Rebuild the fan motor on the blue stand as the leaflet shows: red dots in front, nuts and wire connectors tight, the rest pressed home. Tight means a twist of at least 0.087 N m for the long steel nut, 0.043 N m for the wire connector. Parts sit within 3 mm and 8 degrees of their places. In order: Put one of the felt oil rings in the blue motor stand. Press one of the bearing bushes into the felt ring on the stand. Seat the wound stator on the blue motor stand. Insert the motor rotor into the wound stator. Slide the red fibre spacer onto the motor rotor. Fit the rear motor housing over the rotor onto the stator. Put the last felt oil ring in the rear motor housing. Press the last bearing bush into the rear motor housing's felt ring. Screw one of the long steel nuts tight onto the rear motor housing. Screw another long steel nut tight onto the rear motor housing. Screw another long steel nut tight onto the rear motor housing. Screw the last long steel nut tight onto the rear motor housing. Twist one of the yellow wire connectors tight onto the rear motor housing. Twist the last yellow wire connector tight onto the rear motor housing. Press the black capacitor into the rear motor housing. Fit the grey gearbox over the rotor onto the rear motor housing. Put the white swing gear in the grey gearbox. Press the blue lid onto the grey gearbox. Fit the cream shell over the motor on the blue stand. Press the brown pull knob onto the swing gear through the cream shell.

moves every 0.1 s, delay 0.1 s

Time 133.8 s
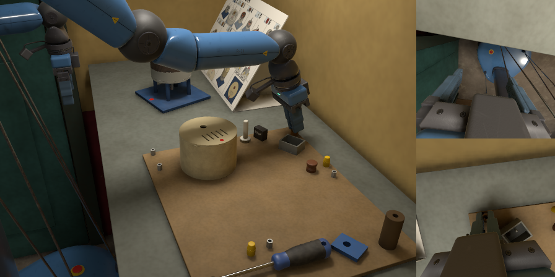C531 R552629484528595511537501407011e465557444 L396625524500600500528500404094e318562506

R500497500500500500524
hold
hold
hold
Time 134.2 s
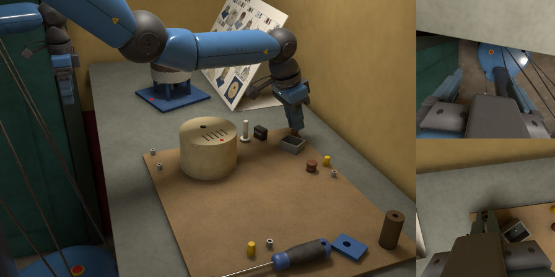C531 R553628484528595511537501407011e465557444 L396625524500600500528500404094e318562506

hold
hold
hold
hold
R501500501
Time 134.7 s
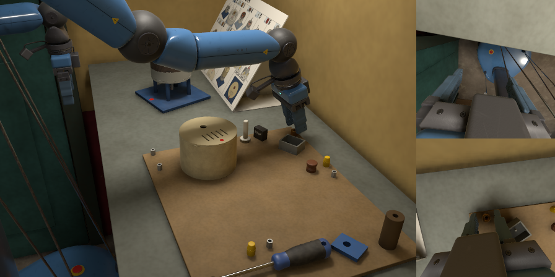C531 R553629484528595511537501407035e465557444 L396625524500600500528500404094e318562506

R503501501499500500500
R502503501
R501504501
R500503500
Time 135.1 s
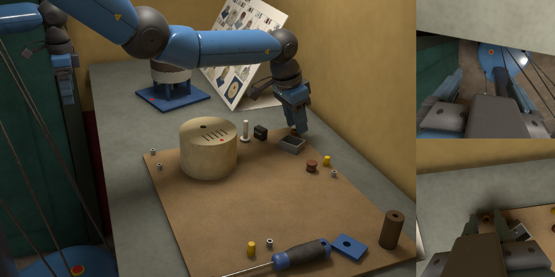C531 R553630484528596510537500407035e466555445 L396625524500600500528500404094e318562506

hold
R499500499500500500476
R499501500
R500501500
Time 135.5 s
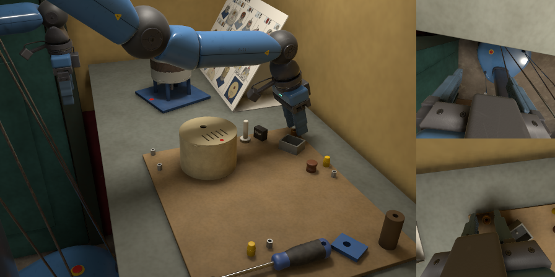C531 R553630484528596511537500407035e467555445 L396625524500600500528500404094e318562506

hold
hold
hold
hold
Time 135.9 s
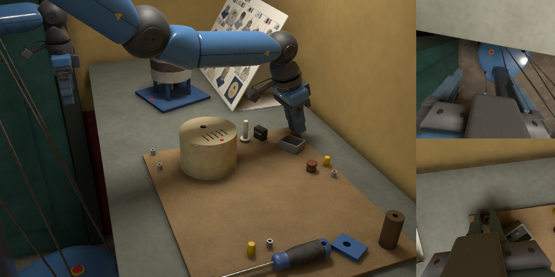C531 R553630484528596510537500407018e467555445 L396625524500600500528500404094e318562506

hold
R500500500500500500493
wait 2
R498491502
R494481506500499500500
R483473516500496500500
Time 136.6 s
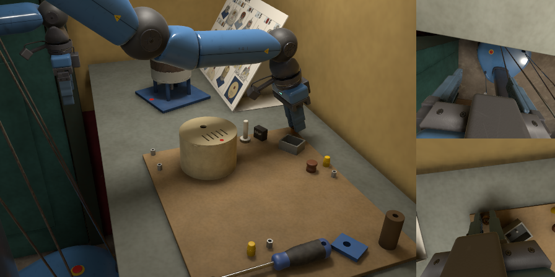C531 R553628485528596511537500407018e466556445 L396625524500600500528500404094e318562506

R472467526500494500500
R463465533500492500500
R459466535500492500500
R457468537500492501500
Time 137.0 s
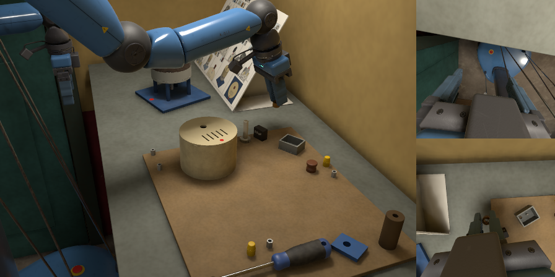C531 R539613496527595513546500411018e457563446 L396625524500600500528500404094e318562506

R457469538500491501500
R457470538499491500500
R457471537499492500500
R455471537500491501500
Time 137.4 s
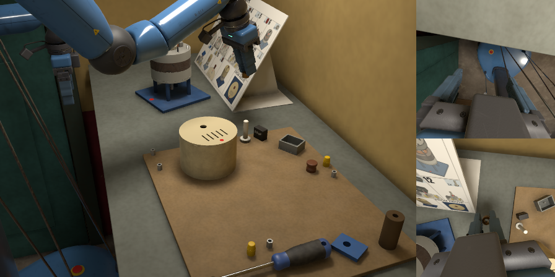C531 R520600512525595516557499418018e448566452 L396625524500600500528500404094e318562506

R452472537500491501500
R451474537500492500500
R451476536500492500500
R450476535500491501500
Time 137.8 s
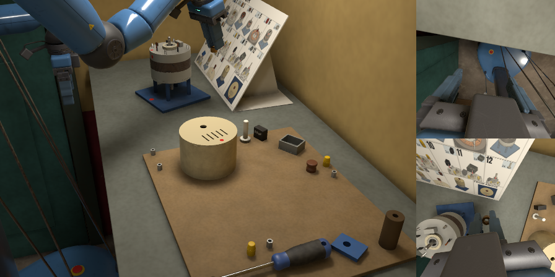C531 R499588528523595519567499426018e441566459 L396625524500600500528500404094e318562506

R450477535501491501500
R451483533501492501500
R455490530500492501500
R468500521500494500500
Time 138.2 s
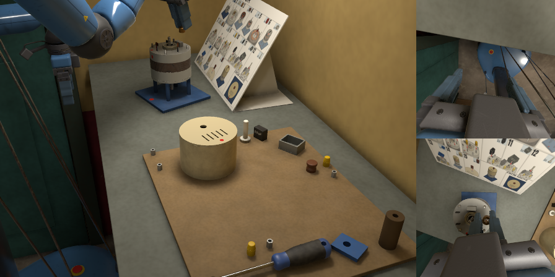C531 R477580543520595522576500435018e434563467 L396625524500600500528500404094e318562506

R482508512500497500500
R493507505
hold
hold
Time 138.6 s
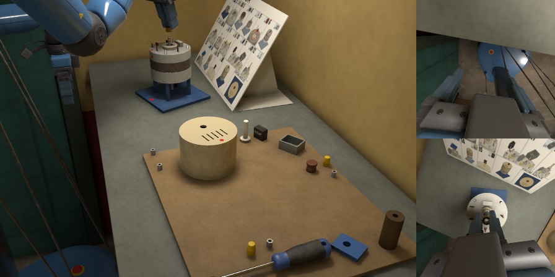C531 R470581548519596523579499438018e430563470 L396625524500600500528500404094e318562506

hold
R500500500
hold
R500501500
R500504500501500500500
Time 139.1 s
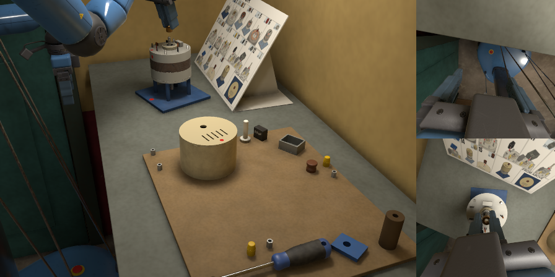C531 R470582547519596523579500438018e430563470 L396625524500600500528500404094e318562506

R499506501
R499505501
R499505501
R500505500
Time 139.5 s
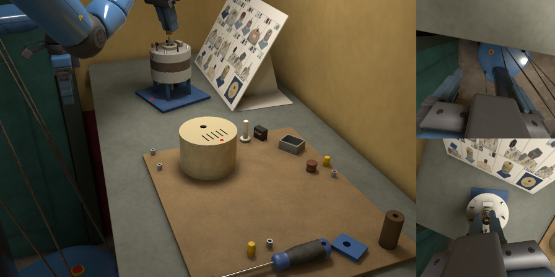C531 R470583548518595524579500438018e430564469 L396625524500600500528500404094e318562506

R500505500
R500505500
R499506500
R499506500
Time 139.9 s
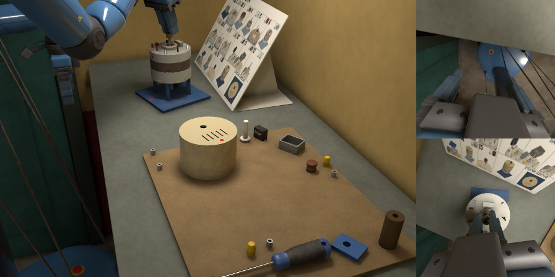C531 R470586548519595524579500438018e429564468 L396625524500600500528500404094e318562506

R500505500
R500505500
R499506500
R499506500
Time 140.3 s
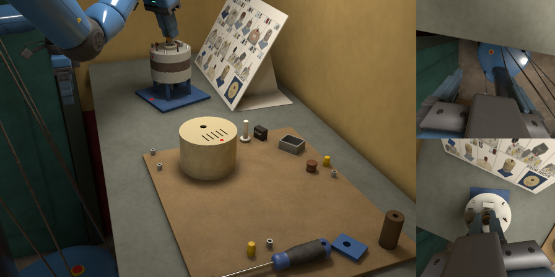C531 R469589548519595524579500438018e429565467 L396625524500600500528500404094e318562506

R500505500
R500504500
R500505500
R500505501
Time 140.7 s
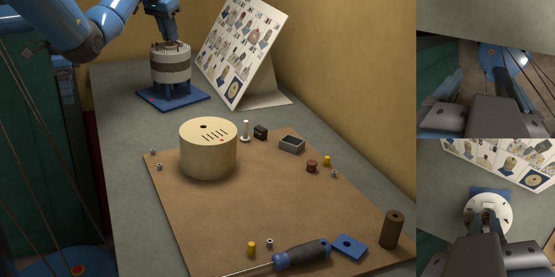C531 R469591548519595524579500438018e428566467 L396625524500600500528500404094e318562506

R500500500
R499497501
hold
hold
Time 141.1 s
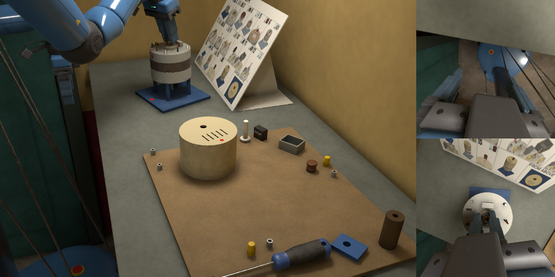C531 R469592548519595524578500438018e428566467 L396625524500600500528500404094e318562506

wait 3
R499501501
R499503501
R499506501
R499506501
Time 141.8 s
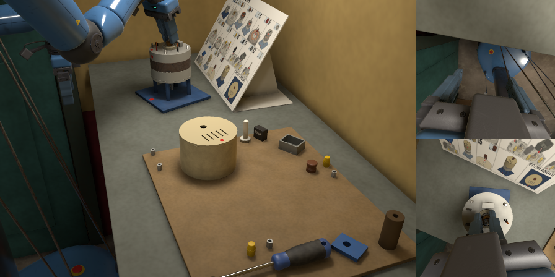C531 R469592548519595523578500438018e428566467 L396625524500600500528500404094e318562506

R499505501
hold
hold
R500502501500500501515
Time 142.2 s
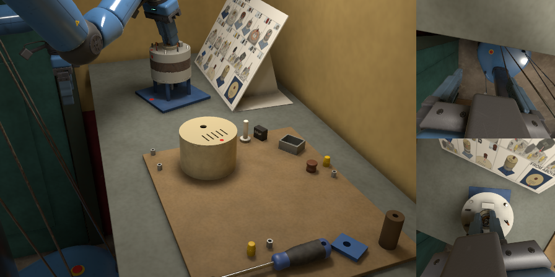C531 R469593548519595524578500438018e428566466 L396625524500600500528500404094e318562506

R500501501500500501509
hold
R500501500
hold
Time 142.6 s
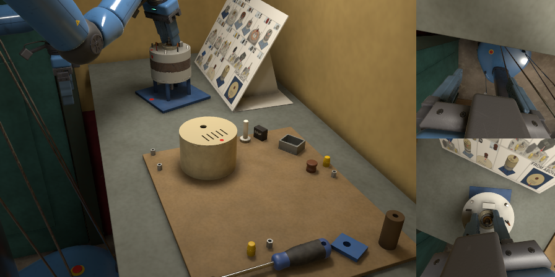C531 R469593548518596523579500438033e428566466 L396625524500600500528500404094e318562506

hold
hold
hold
R500493500
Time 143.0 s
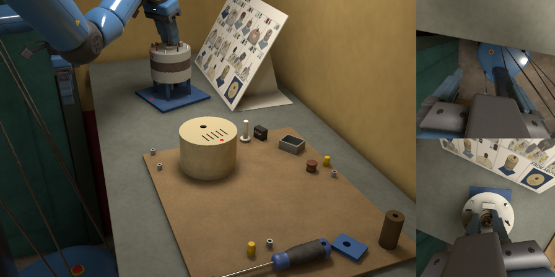C531 R469593548518595524579500438027e428566466 L396625524500600500528500404094e318562506

R503484499
R517476493499503500500
R532475485498505501500
R544481477497507502500
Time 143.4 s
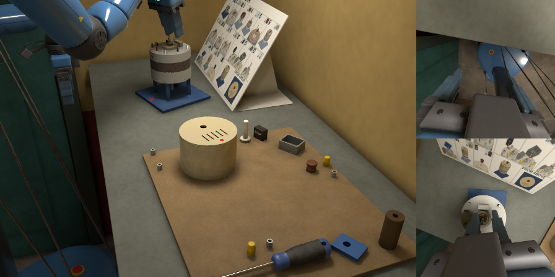C531 R474586546519596522577500436027e430564468 L396625524500600500528500404094e318562506

R551489471497509502500
R553495467497510502500
R553497465497510502500
R551497464497510502500
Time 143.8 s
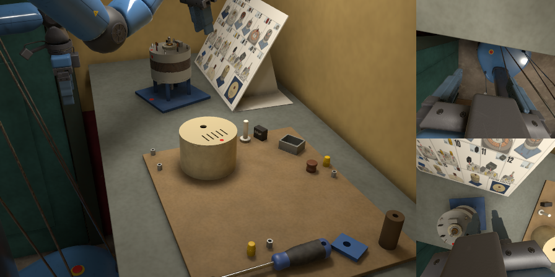C531 R497582533518597515567499426027e442560467 L396625524500600500528500404094e318562506

R550499461497510502500
R548500458497509503500
R546502456498509503500
R544502454498509502500
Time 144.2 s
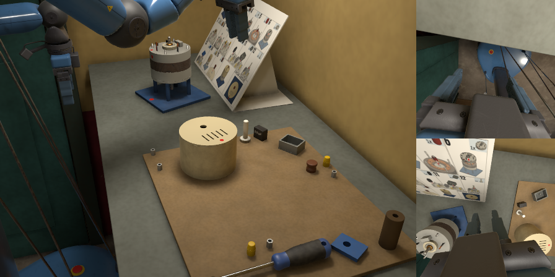C531 R516581518515598509557499418027e454556462 L396625524500600500528500404094e318562506

R542502452498509502500
R540502450498510503500
R537504449498510503500
R535505448499509503500
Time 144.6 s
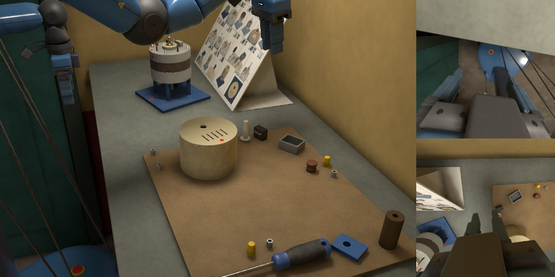C531 R538583494511599504543499410027e465552454 L396625524500600500528500404094e318562506

R533505447499509503500
R530505445499509503500
R526506443499509503500
R524506442499509503500
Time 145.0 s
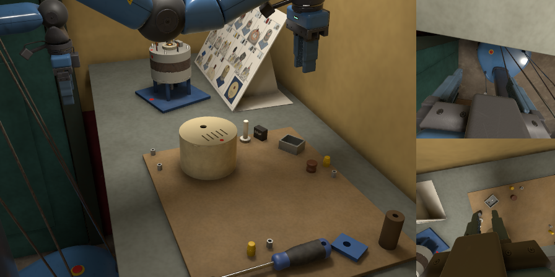C531 R552585470506600502530500405027e475547444 L396625524500600500528500404094e318562506

R523508442499509503500
R521510444500509503500
R518511450500508503500
R512511464500505502500
